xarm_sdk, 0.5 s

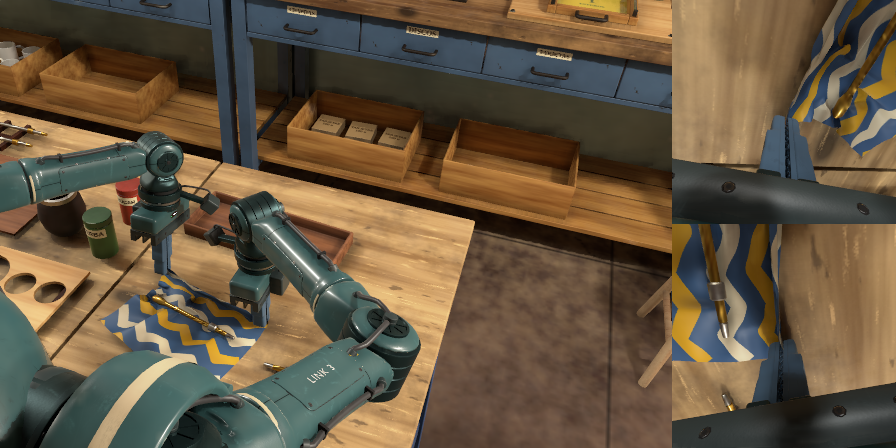R 514 -88 18, 0 0 -100, 100 0 0, 2. L 557 118 25, -20 0 -98, -98 -1 20, 2. Base. Camera -148 -415 816, 74 23 -63, 33 -94 4
right.set_servo_cartesian([514.4, -87.6, 18.0, 179.9, 0.0, 90.1])
right.set_gripper_position(15)
left.set_servo_cartesian([556.5, 117.6, 24.8, 168.4, -0.2, -89.6])
left.set_gripper_position(13)
base.move(0.0, 0.0, 0.0)

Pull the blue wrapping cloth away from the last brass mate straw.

right.set_servo_cartesian([513.4, -91.2, 17.9, 179.8, 0.0, 90.0])
right.set_gripper_position(29)
left.set_servo_cartesian([556.3, 117.8, 24.7, 168.3, -0.2, -89.6])
left.set_gripper_position(1)
base.move(0.0, -0.2, 0.0)
